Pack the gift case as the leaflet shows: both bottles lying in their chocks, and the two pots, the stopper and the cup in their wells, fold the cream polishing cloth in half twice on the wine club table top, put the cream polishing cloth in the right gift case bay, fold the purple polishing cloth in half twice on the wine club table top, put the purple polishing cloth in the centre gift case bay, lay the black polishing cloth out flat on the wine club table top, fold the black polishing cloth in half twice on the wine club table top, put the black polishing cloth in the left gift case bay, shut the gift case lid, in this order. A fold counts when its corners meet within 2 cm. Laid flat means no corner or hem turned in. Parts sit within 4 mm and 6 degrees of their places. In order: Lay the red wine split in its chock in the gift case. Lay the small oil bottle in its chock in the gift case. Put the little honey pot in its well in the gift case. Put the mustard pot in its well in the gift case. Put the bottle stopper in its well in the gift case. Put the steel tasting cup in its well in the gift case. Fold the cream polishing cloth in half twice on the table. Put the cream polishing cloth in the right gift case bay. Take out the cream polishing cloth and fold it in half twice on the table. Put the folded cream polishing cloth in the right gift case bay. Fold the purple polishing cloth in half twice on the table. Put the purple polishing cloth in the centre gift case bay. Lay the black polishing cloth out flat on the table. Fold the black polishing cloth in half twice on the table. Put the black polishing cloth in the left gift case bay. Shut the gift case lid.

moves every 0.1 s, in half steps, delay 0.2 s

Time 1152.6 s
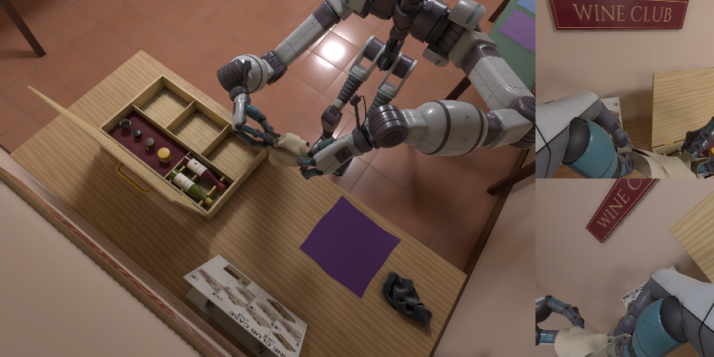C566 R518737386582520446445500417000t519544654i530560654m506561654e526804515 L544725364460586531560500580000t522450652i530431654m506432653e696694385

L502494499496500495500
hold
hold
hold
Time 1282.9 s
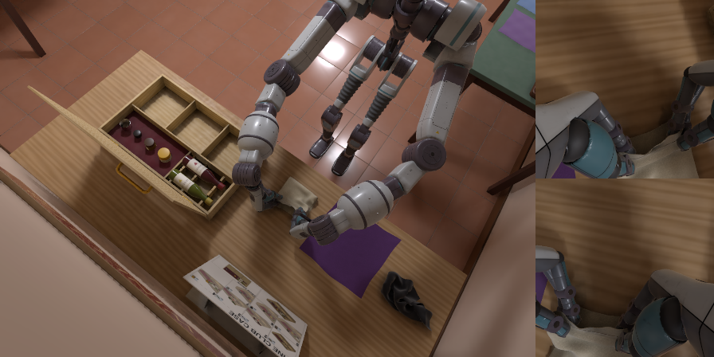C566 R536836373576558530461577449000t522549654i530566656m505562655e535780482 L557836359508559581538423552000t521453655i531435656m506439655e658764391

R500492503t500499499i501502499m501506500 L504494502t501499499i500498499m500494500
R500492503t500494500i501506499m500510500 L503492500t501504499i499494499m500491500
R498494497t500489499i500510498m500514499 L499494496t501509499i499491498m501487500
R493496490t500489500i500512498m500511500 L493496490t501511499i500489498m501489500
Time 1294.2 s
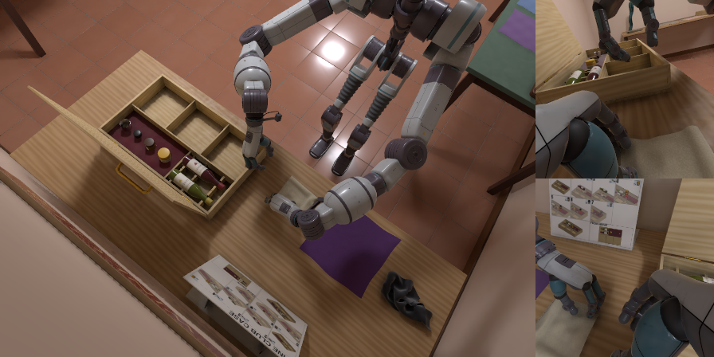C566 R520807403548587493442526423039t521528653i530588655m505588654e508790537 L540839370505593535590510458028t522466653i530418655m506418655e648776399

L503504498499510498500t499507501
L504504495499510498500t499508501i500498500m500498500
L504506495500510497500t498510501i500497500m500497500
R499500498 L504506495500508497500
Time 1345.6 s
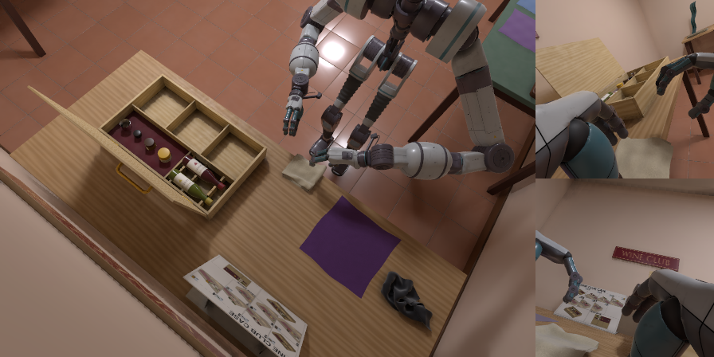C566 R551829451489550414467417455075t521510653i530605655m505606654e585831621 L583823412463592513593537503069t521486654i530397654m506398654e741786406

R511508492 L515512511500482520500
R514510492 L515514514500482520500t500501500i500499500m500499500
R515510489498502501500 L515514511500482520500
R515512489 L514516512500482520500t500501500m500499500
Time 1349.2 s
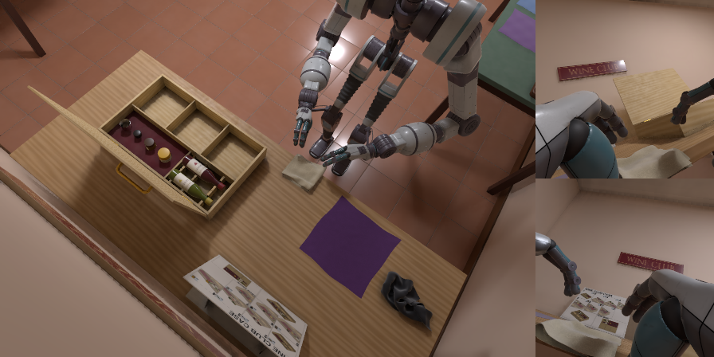C566 R563838442487545412470413460075t521510653i530605655m505606654e606839609 L591834419421559482549578539074t521489654i530395654m506395654e753831478

R510516483 L494526502494488509500
R510514483498500501500 L493526500494488509500
R510516483 L494528502494488509500
R509514486 L494526502493488510500
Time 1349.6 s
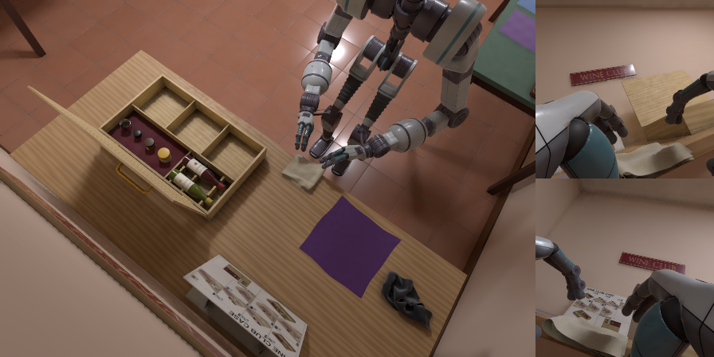C566 R565841438487544411471413461075t521510653i530605655m505606654e607840606 L590839419419552473540583539074t521489654i530395654m506395654e746836493

R509514486 L494524502494488509500
R509512489498500501500 L495520504496490508500
R506508491 L497514502496494505500
L498508501
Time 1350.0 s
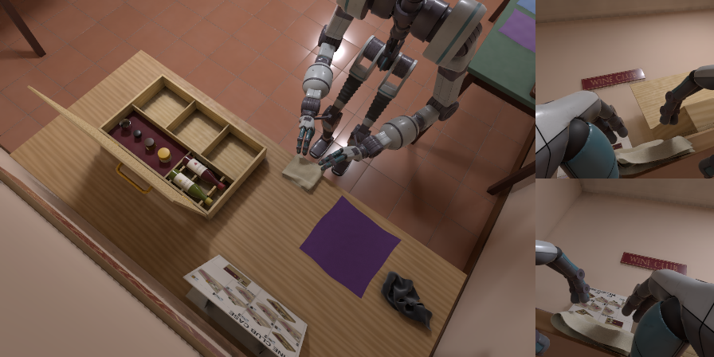C566 R567844435486543411471412462075t521510653i530605655m505606654e608841603 L589844419418545464531587538074t521489654i530395654m506395654e739840505

hold
hold
R500500500
hold
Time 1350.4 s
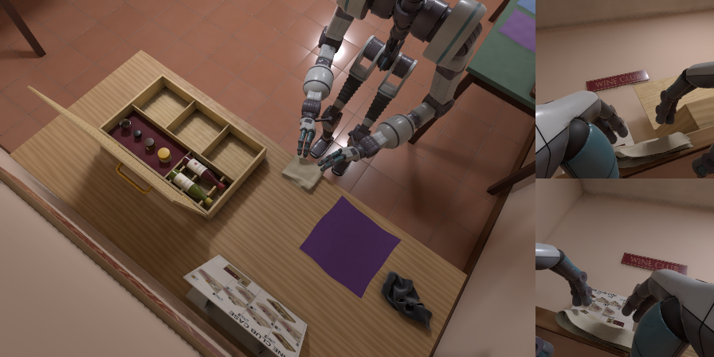C566 R568845434486543411472412462075t521510653i530605655m505606654e608842602 L588846419418543461528588538074t521489654i530395654m506395654e736841508

R498500494 L495500496
R496502488m500499500 L487500492
R494502482 L481500487
R494502477t500501500 L478500484m500501500
R492502476 L478500484t500499500
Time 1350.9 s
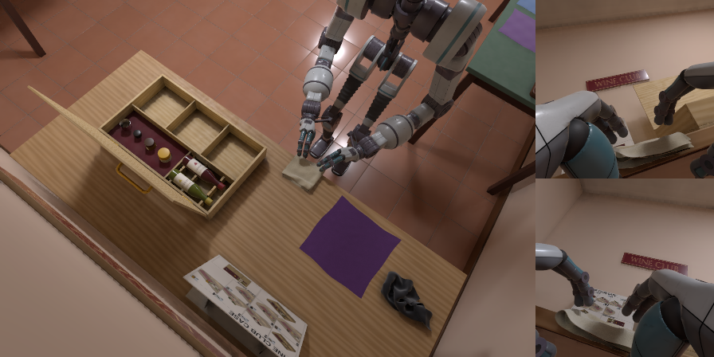C566 R567846432486543411472412462075t521510653i530605655m505606654e608842601 L587846418418543461528588538074t521489654i530395654m506395654e735841508

R492502476i500499500m500499500 L478500484t500500499i500501500
R492502479t500504500i500498500 L481500487t500499500i500502500
R494502482t500502500i500499500m500499500 L485502489t500494500i500506500m500502500
R495502486t500502500i500499500 L487502492t500498500i500502500
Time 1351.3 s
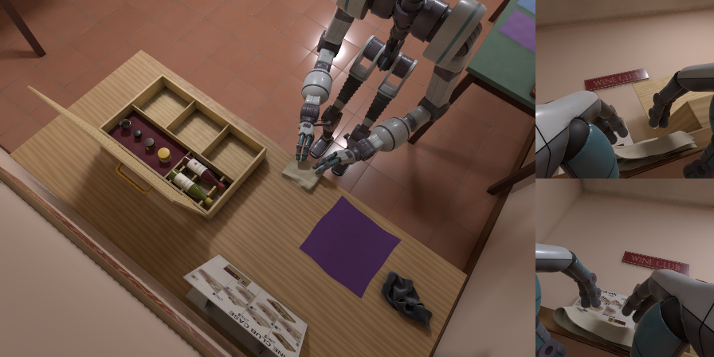C566 R566846427486543411472412462074t521511653i530605655m505605655e607844596 L582846415418543461528588538073t521489653i530395654m506395654e731843504

R495502489t500506500i500496500m500497500 L490502493t500494500i500503500m500502500
R497504492t501500500i500499500m501500500 L494502495t500501500i500499500
R498504494t500505500i500497500m500498500 L498502497t500501500
Rt500498500i500501500 L499500498
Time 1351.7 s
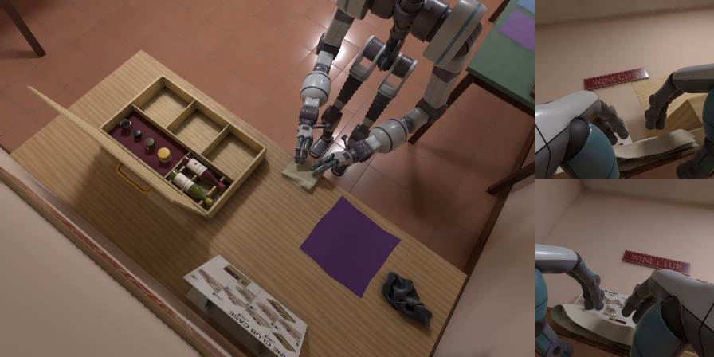C566 R564846425486543411472412462067t521515653i530602655m505603655e606845593 L580847413418543461528588538066t521485653i530399654m506397654e728844503

Rm500499500
Ri500501500
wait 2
R500506500 L500506500
R500512500 L500512500
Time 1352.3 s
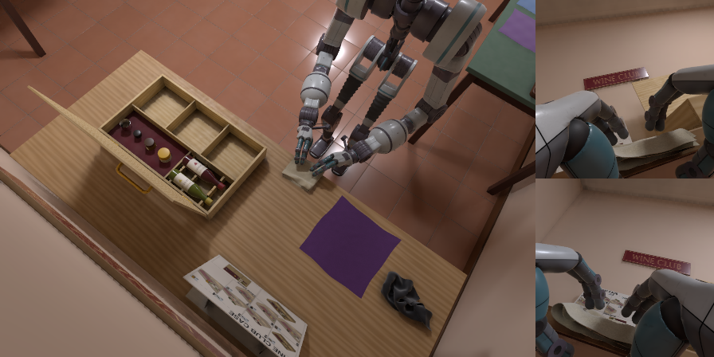C566 R564847424486543411472412462068t521514653i530602655m506602655e605845592 L579847413418543461528588538068t521486653i530399654m506397654e727844502

R501514502 L500514500
R501510502 L500510500
R500506500 L500506500
hold
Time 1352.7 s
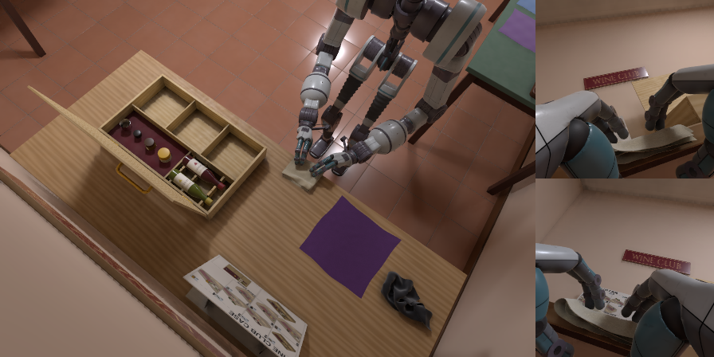C566 R564849424486543411472412462068t521514653i530602655m506602655e605845592 L579849412418543461528588538068t521486653i530398654m506397654e727844502

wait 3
R501502502
R500506500 L500502500
R500508500 L500504500
R500506500 L498504501
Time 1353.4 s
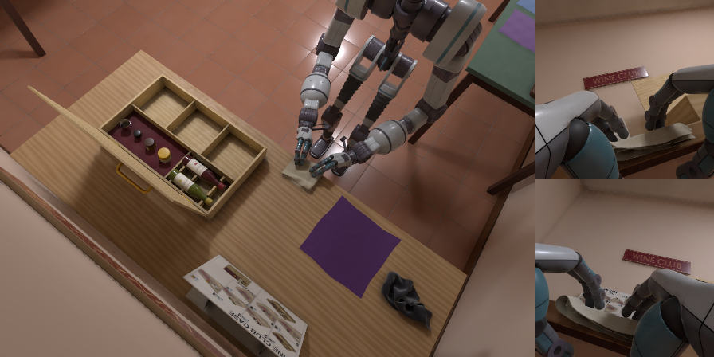C566 R564849424486543411472412462068t521514653i530602655m506602655e605845592 L579849412418543461528588538068t521486653i530398654m506397654e727844502

L498504501
R500504500
L500504500
Rm500498500
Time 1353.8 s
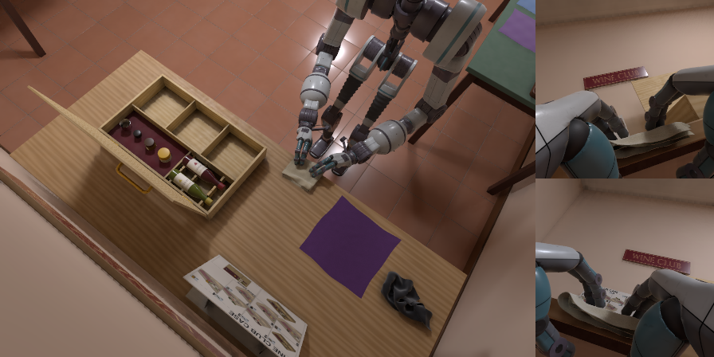C566 R565850424486542411472412463068t521514653i530602655m506604655e605845592 L579850413418543461528588538068t521486653i530398654m506397654e727844502

Rm500497500 L500504500
hold
Lm500502500
Rm499496500
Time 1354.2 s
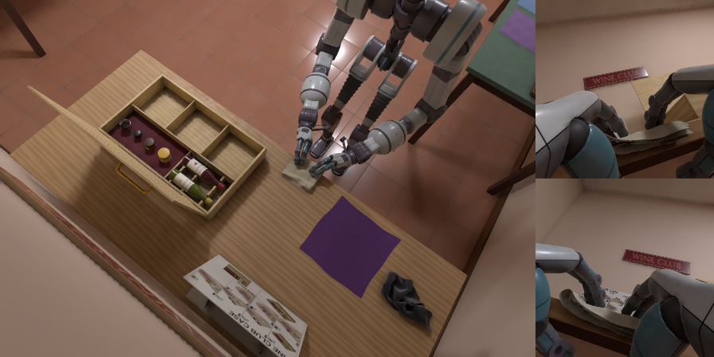C566 R565851424486542411472412463069t521514653i530602655m506604655e605845592 L579850413418543461528588538069t521486653i530398654m506396654e727844502

hold
Lm500503500
Rm500495499 L500502500501500502500
hold
L500502500500500500500m500504500
R500502500
R502502503 L501502502
R505502506 L504502505
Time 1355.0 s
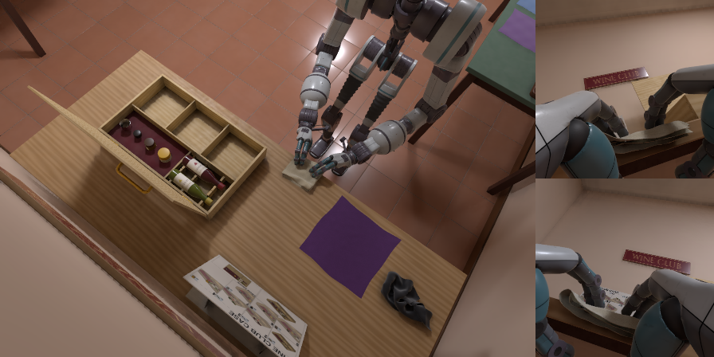C566 R565850424486542411472412463068t521514653i530602655m506603654e605845592 L579851413418542461528589537069t521486653i530398654m506396655e727844502

R506502508m500495499 L506502508
R507502510 L507502510m500505500
R507502510 L508500511
R507502510m500495500 L507500510m500505499
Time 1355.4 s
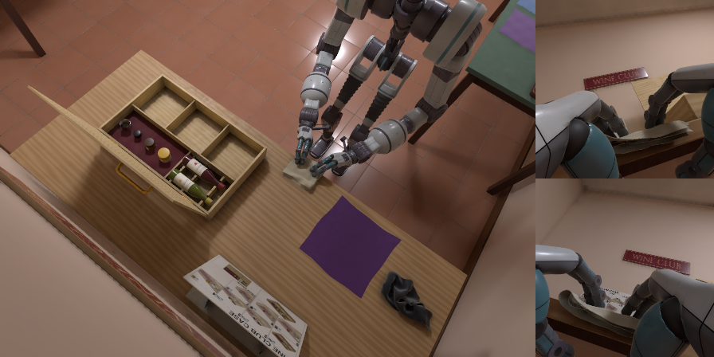C566 R565850426486542411472412463068t521514653i530602655m506603654e606845593 L580851414418542461528589537069t521486653i530398654m506396655e728844503

R506502508 L507502510m500505499
R505502506 L505502506
hold
hold
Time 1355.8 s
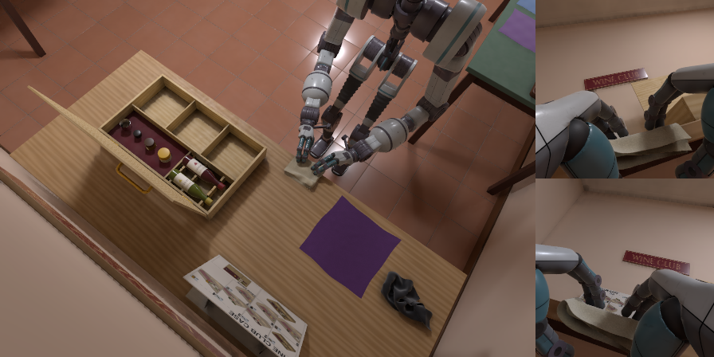C566 R567850427486542411472412463068t521514653i530602655m506602654e607844595 L582850416418542461528589537068t521486653i530398654m506397655e729843505

hold
R499502498t500498500i500501500m500497500 Lt500501500i500498500m500504499
L500500497t500502500m500503499
R499500498502500499500t500495500i500504500m500501500 L500498497t500504500i500495500m500500499
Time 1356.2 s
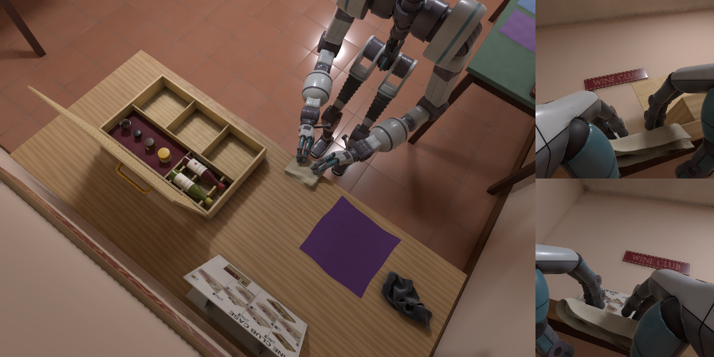C566 R567850428486542411472412463068t521514653i530602655m506602655e607844596 L582850416418542461528589537068t521486653i530398654m506398655e730843505

R498500497t500499500i500501500m500499500 L502498496t500501500i500499500m500501499
R496498495t500496500i500504500m500504500 L501498494t500504500i500496500m500496500
R495496496t500499500i500501500m500502500 L501496494t500501500i499500500m500498500
R493496497t500496500i500504500m500506500 L500496493t500504500i500496500m500493500
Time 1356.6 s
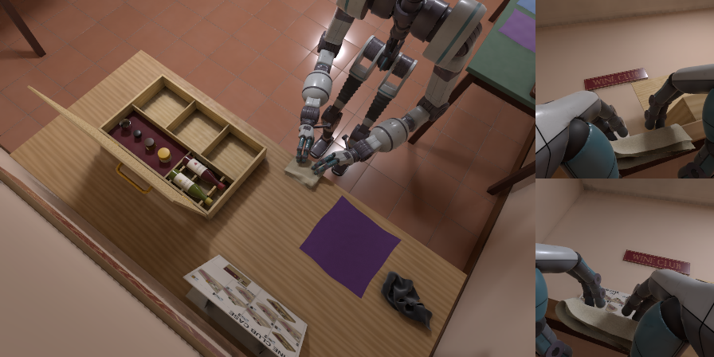C566 R567850427486543411472412462072t521511653i530605655m506602655e607844595 L582850416418542461528588537072t521489653i530395655m506398654e730843505

R492496499t500499500i500501500m500502500 L500498490t500501500i500499500m500497501
R489498498t500496500i500504500m500505500 L501498487t500504500i500496500m500494501
R486498498t500499500i500501500m500502500 L501500487t501501500i500499500m500499501
R488500497t501496500i500504500m500505500 L500500490t501505500i500496500m500496500
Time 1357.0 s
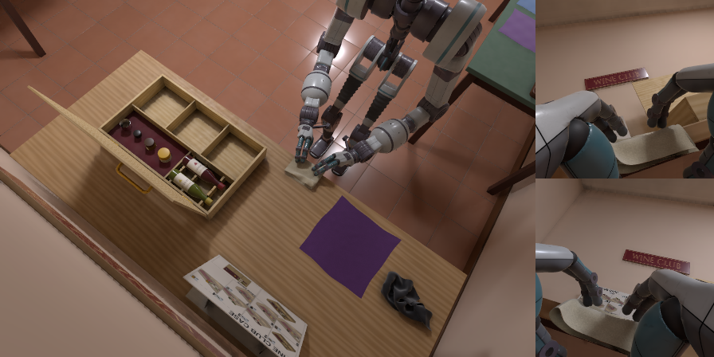C566 R565849427486543411471412462079t521508653i530608655m506607655e606844595 L582849414418542461528588537079t521491653i530392655m506392654e730843504

R492502499i500503500 L500500493
R496502501 Lt500503500
Rt500498500
R500500500
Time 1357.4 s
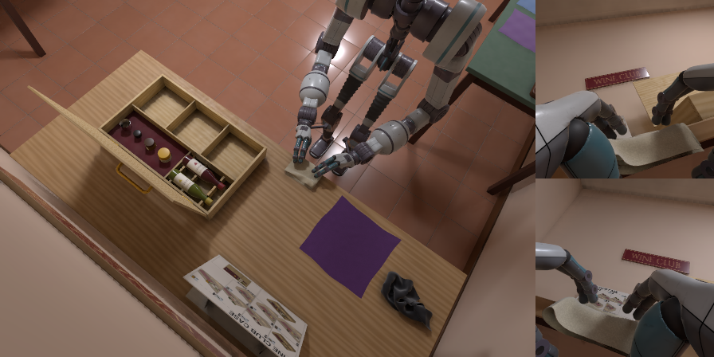C566 R563849426486543411472412462086t522505653i530611655m506612655e604844594 L582849412418542461528588538087t522496653i530389655m506388655e730843502

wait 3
R498500497 L498502497
R494502492 L497502492
R493502490 L495500489
R493502490 L493500490
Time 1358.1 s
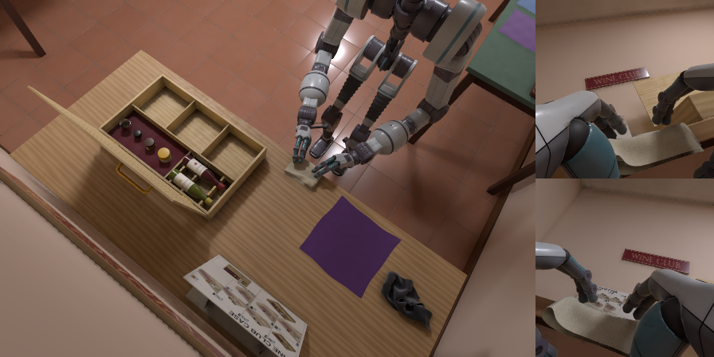C566 R563849426486543411472412462088t521504653i530612655m506612655e604844594 L582849412418542461528588537088t522496653i530388655m506388655e729843501

R493500490 L494500492
R493500490 L494500492
R493500490 L494498492
R493500490 L494500492
